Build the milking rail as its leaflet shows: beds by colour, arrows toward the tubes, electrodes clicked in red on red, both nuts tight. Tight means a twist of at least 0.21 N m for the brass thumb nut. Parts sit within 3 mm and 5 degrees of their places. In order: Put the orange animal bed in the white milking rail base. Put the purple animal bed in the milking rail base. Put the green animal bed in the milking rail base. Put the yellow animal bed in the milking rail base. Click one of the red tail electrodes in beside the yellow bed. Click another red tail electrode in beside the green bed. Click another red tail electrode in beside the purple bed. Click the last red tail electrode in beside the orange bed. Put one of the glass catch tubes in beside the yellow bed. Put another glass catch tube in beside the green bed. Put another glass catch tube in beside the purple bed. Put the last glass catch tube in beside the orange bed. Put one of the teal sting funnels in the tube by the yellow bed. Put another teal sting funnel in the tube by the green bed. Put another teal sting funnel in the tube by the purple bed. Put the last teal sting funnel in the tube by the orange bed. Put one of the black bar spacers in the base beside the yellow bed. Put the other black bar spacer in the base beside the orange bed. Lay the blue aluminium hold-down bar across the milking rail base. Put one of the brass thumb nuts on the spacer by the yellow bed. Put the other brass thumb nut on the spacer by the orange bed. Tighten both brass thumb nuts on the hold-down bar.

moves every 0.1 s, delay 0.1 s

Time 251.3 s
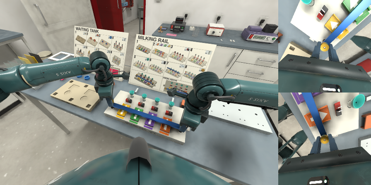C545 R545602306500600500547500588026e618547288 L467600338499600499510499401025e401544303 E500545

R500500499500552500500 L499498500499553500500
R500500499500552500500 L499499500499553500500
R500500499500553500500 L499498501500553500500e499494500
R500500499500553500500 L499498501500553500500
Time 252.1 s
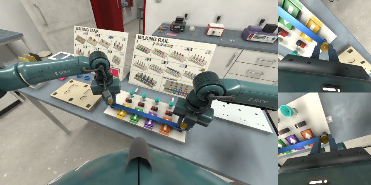C545 R545601306500600500583500444026e618548288 L468600338499600501400499501025e400542303 E500545

R499500499500553500500 L499498501499552500500
R499500499500553500500 L499498501500553500500
R499500499500541500500 L499498501500541500500
R499500499500520500500 L499498501500520500500
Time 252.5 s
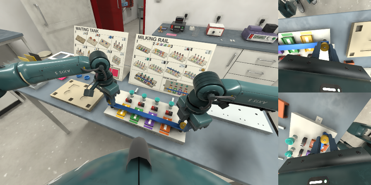C545 R545601306501600500521500402026e618550287 L468600337500600500429500570025e400542303 E500545

hold
hold
R499500499500499500514 L499498501500500500514
R499500499500499500509 L499498501500500500509
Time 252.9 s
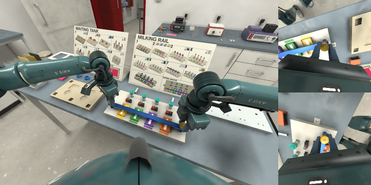C545 R545601306501600500511500401026e618550287 L468600337500600500436500577025e400542303 E500545

hold
hold
R500500500500496500500 L500500500500496500500
R500500500500478500500e500496501 L501500499500478500500e500497499
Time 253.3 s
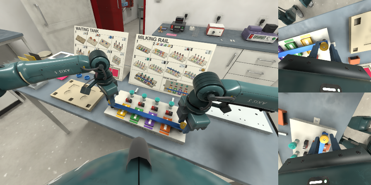C545 R545601306500600500512500401035e618550287 L468600337500600500436499576034e400541303 E500545

R500500500500459500500 L501501499500458500500
R500500500500450500500 L501500500500449500500
R500500500500448500500 L500500500500448500500
R500500501500447500500 L500500500500447500500
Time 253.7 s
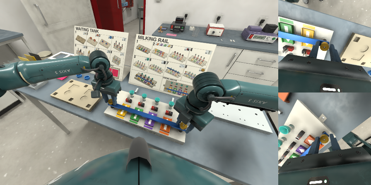C545 R545602306501600500566500425035e618549288 L468600338499600500403499526034e400541303 E500545

R500500501500447500500e500495501 L500501499500447500500
R500500500500447500500 L500500500500448501500
R500500500500448500500 L500500500500448501500
R500500499500448500500 L500500500500447500500
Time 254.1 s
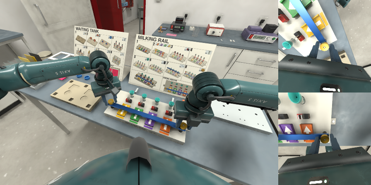C545 R545602306500600500600500494035e618548288 L468600338498600500413498450034e401543303 E500545

R500500500500447500500 L500500500501447500500
R500500500500447500500e501495500 L499500500501448500500e499499500
R500500500500448500500 L500500500500448500500
R500499500500448500500 L500500500500447500500
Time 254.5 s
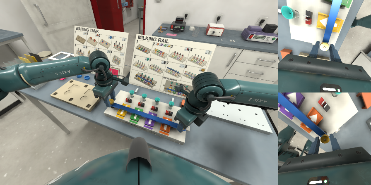C545 R545602306500600501575499566035e618547288 L467600338499600499474499404034e400543303 E500545

R500500499500447500500 L501500500500447500500
R500500500500447500500 L500500500500448500500
R500500500500448500500e501496500 L500500500500448500500
R500500500500448500500 L500500500500447500500
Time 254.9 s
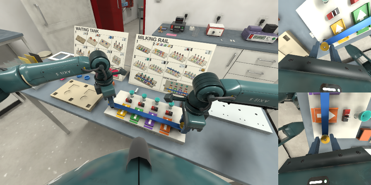C545 R545602306500600500506500600035e618546288 L466600338500600499549499413034e401544303 E500545

R500500500500447500500 L500500500500447501500
R500500500500447500500 L500500499500447501500
R501500500499448500500 L500500499501448500500e500499500
R501500499499448500500e500496500 L500500500501448500500
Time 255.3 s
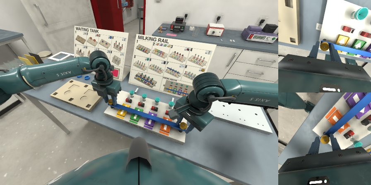C545 R545602306500600500434500575035e618545288 L466600337500600499597500474034e401546303 E500545

R500500500500447500500 L500500500500447500500
R500500500500447500500 L501500500500447500500
R500500500500448500500 L500500500500448500500
R500500500500448500500e499496501 L500500500500448500500
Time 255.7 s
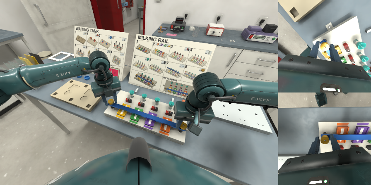C545 R545602306500600499400500506035e618544288 L467600336501600500587499550034e401546303 E500545

R500500500500447500500 L499500500500447500500
R499499501500447500500 L500499500500447501500
R500500500500451500500 L500500500500451501500
R500500500500469500500 L500500500500469500500
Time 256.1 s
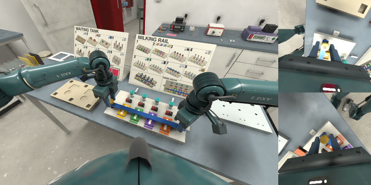C545 R545602306500600500425500434035e618543288 L467600336500600500527500596034e401548303 E500545

hold
hold
R500500500500500500483 L500500500500500500483
hold
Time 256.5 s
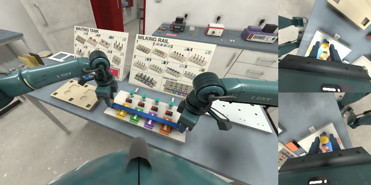C545 R545602306500600500438500422035e618543288 L467600336500600500509500600034e401548302 E500545

hold
hold
R499500499500504500500 L500500499500504500500
R499500499500522500500e499498501 L500500499500522500500
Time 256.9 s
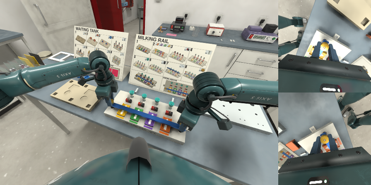C545 R545602306500600500437500422026e618543288 L467600336500600501509499600025e401548302 E500545

R499500499500541500500 L499500499499542500500
R499500499500551500500 L499501499499551500500
R500500499500553500500 L499501499499553500500
R500500499500553500500 L499501499499553500500
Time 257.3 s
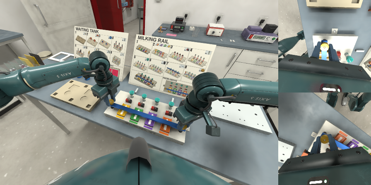C545 R545602306500600500404500471026e618543288 L467600337501600500563500577025e400548302 E500545

R500500499500554500500e500500500 L499501499499553500500
R500500499500554500500 L499501499499554500500e498494500
R500499499500553500500 L499501499499554500500
R500499499500553500500 L499501499499553500500
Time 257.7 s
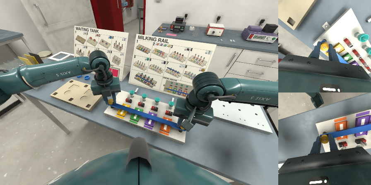C545 R545602306500600500412500547026e618543288 L466600337501600500600499509025e400546303 E500545

R500500499500553500500 L499501499499553500500
R501500499500553500500 L499501499499553500500
R501500499500553500500 L499500499499553500500
R501500499500554500500e500501499 L499500499500553500500
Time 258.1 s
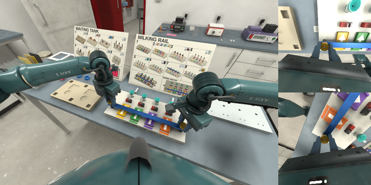C545 R545602306500600500471500596026e618545288 L466600338500600499577499437025e401545303 E500545

R501500499500554500500 L499500499500553500500
R501500499500553500500 L499500499499553500500
R500500499500553500500 L498500500499553500500
R500500499500553500500e500499500 L499500500500554500500
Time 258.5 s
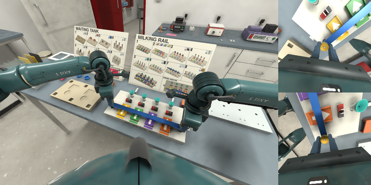C545 R545602306500600500547500588026e618546288 L467600338499600499510499401025e401544303 E500545

R500499499500553500500 L499500500500554500500
R500499499500553500500 L499500500500553500500
R500499498500554500500 L499500500500552500500e499493500
R500499498500553500500 L499500501500552500500
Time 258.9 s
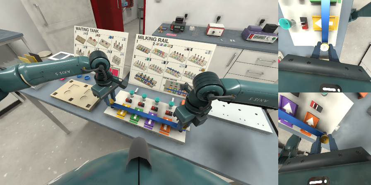C545 R545602306500600501596500529026e618547288 L467600338499600500436499423025e400544303 E500545

R499500498500553500500 L499500501500553500500
R499499498500553500500 L499500501500553500500
R499499498500553500500 L499500501500553500500
R500499498500553500500e499501500 L499500501500552500500
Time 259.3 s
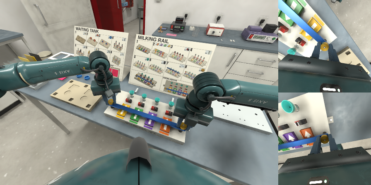C545 R545602306500600501588500453026e618549288 L468600338499600501400499491025e400542303 E500545

R500499498500553500500 L499500501500552500500
R500499498500553500500 L500500501500553500500
R500499499500550500500 L500500501500549500500
R500499499500532500500 L500500501500531500500
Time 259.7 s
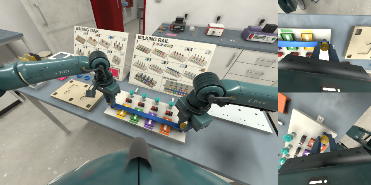C545 R545602306501600500530500404026e618550287 L468600337500600501423499563025e400541303 E500545

hold
hold
L500500501500500500500
hold
R500499499500500500514 L500500501500500500515
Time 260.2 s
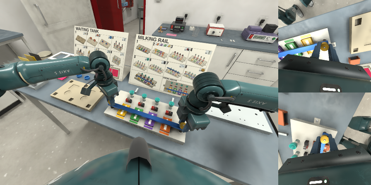C545 R545602306501600500511500401026e618550287 L468600337500600501436499577025e400541303 E500545

R500499499500500500509 L500500501500499500509
hold
hold
R500500500500497500500 L500500500500497500500
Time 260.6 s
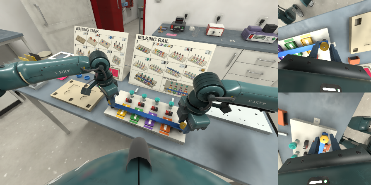C545 R545602306501600500511500401035e618550287 L468600337500600501435499576034e400541303 E500545

R500500500500479500500 L500500500500478500500
R499500500500459500500e501495501 L500500500500458500500
R499500500500449500500 L500500500500449500500
R500500501500447500500 L500500500500448500500
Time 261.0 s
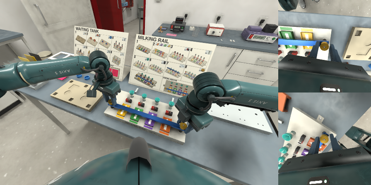C545 R545602306501600500550500413035e618550287 L468600338500600501410499544034e400542303 E500545

R500500500500447500500 L500500499500448500500e500499500
R500500500500448500500 L500500499500448500500
R500500500500448500500 L499499499500447500500
R500500500500447500500 L499500500500447500500
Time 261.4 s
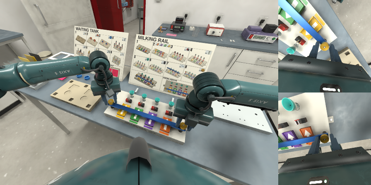C545 R545602306500600501596500474035e618548288 L468600338499600500405499468034e400542303 E500545

R500500500500447500500e500494501 L500500500500447500500
R500500499500448500500 L501500500500448500500
R500500499500448500500 L500500500500448500500
R500500499500447500500 L500500500500447500500
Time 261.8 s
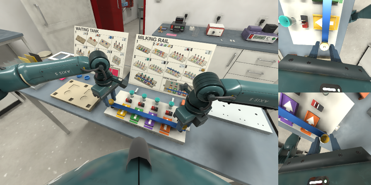C545 R545602306500600501587500550035e618547288 L467600338499600500456499410034e400543303 E500545

R500500500500447500500 L500500500500447500500e500500500
R500499500500447500500 L500500499500448500500
R500499501500448500500 L500500500500448500500
R500500501500448500500 L500501500500447500500
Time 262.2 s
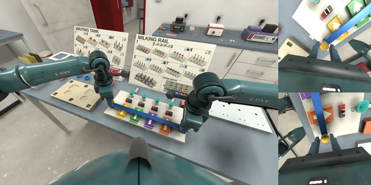C545 R545602306499600500526500597035e618546288 L466600338500600499532499405034e400544303 E500545

R500500501500447500500e500495501 L501500500500447501500
R500500500500447500500 L501500500500448501500
R500501500500448500500 L500500501500448500500e500500500
R499501500500448500500 L499500501500447500500
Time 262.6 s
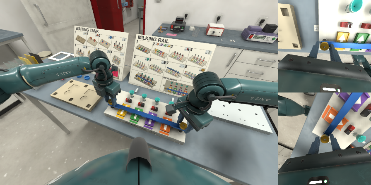C545 R545601306500600500459500591035e618545288 L466600337500600499585500447034e401545303 E500545

R499500501500447500500 L500500500500447500500
R500500500500447500500 L500500499500447500500
R500500500500448500500 L500500499500448501500
R500500499500448500500e501496500 L500500500500448501500
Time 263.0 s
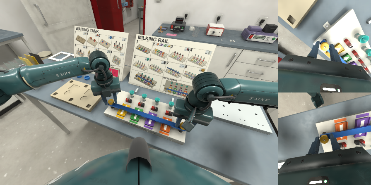C545 R545602306500600500403500526035e618544288 L466600337501600499595499533034e400546303 E500545

R501500500500447500500 L500500500500447500500
R501500500500447500500 L500500501500447500500
R500500500500447500500 L500500500500448501500e500500500
R500500500500451500500 L500501500500451501500
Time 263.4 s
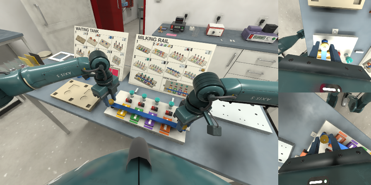C545 R545602306500600500413500450035e618543288 L467600337501600500544500590034e401548303 E500545

R500500500500470500500 L500500500501469500500
R500500500500489500500 L500500500500489500500
hold
R501500500500500500483 L500500500500500500483
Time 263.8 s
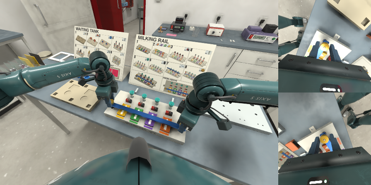C545 R545602306500600500438500422035e618543288 L467600337500600500508500600034e401548303 E500545

hold
hold
hold
R499500500500504500500 L500500500500504500500
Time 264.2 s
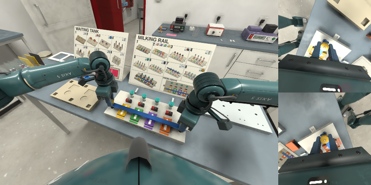C545 R545602306500600500438500422026e618543288 L467600337500600500508500600026e401548302 E500545

R499500499500522500500 L500500500500522500500
R499500499500541500500e499500501 L500500499500542500500
R499500499500551500500 L500500499500551500500
R499500499500553500500 L500500499499552500500
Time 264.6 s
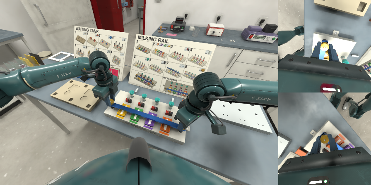C545 R545602306500600500412500453026e618543288 L467600336501600500548500588025e401548302 E500545

R500500500500553500500 L500500499499552500500
R500500500500553500500e500501500 L500500499499553500500
R500500500500553500500 L500500499499553500500
R500500500500553500500 L500500499499553500500
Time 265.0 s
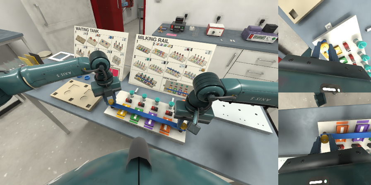C545 R545602306500600500405500530026e618544288 L467600337501600500596500529025e401547303 E500545

R500500500500553500500 L500500499499553500500
R500500500500552500500e500500500 L500500499499552500500e500494501
R500499500500552500500 L499500499499552500500
R500499499500553500500 L499499499499553500500
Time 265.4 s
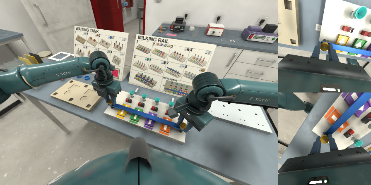C545 R545602306500600500453500588026e618545288 L466600337500600499588500453025e401545303 E500545

R500499499500553500500 L499499499499553500500
R501499499500553500500 L500499499500553500500
R501499499500553501500e501499498 L499499499500553500500
R500499499500553500500 L499499499499552500500
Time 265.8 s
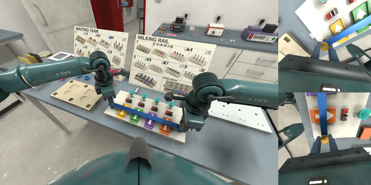C545 R545602306500600500530500595026e618546288 L467600338499600499528499404025e401544303 E500545

R501499498500552500500 L499499500499552500500
R501498498500552500500 L499500500500553500500
R501498499500553500500 L499500500500553500500
R500499499500553500500 L499500500500552500500e501495501
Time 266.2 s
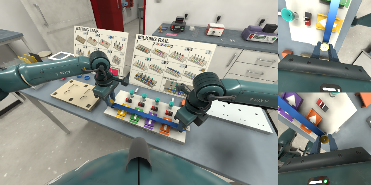C545 R545602306500600501589500546026e618547288 L467600338499600500452499412025e401544303 E500545

R500499499500553500500 L499500500500552500500
R500499499500553500500e500500500 L499500501499553500500
R500499499500552500500 L498500501499553500500
R500498499500552500500 L498500501500552500500
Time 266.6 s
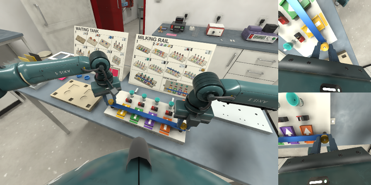C545 R545602306500600501598500479026e618548288 L468600338499600500407499462025e400542303 E500545

R500499499500553500500 L498500501500552500500
R499499498500553500500 L499499501500553500500
R499499498500553500500e501499500 L499499501500553500500
R499499499500549500500 L499499501500549500500
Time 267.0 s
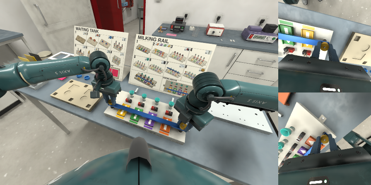C545 R545602306501600500546500411026e618550287 L468600337499600500412499548025e400542303 E500545

R499499499500531500500 L499499501500531500500
hold
R499499499500501500490
hold
